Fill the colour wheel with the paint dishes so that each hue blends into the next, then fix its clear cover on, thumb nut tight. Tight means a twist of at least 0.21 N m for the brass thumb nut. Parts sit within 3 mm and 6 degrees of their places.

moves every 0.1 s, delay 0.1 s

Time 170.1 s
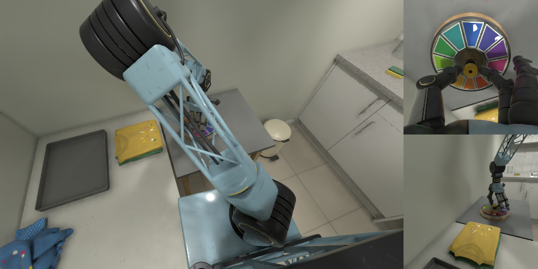C556 R498687402500600501482501402036t500469676i530606671m500528678r470608670e471537323

Ri500512491r500511491
Ri500508494r500507494
hold
Ri500503497r500503498
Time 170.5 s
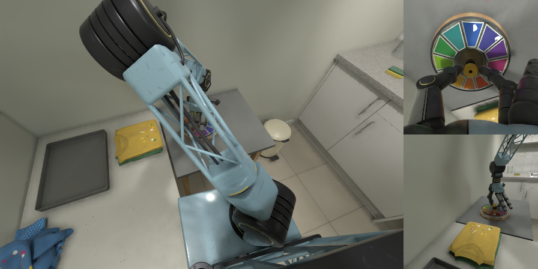C556 R498687402500600501482501402037t500469676i530622659m500529678r470623659e471537323

hold
hold
hold
Rr500501499
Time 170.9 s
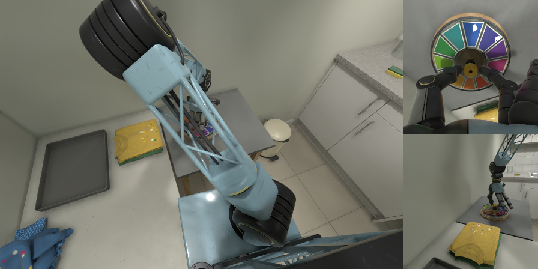C556 R498687402500600501482501402037t500469676i530625657m500529678r470623658e471537323

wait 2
R500500500500493500500
R500500500500481500500
R501499500500473500500
R500499500500470500500
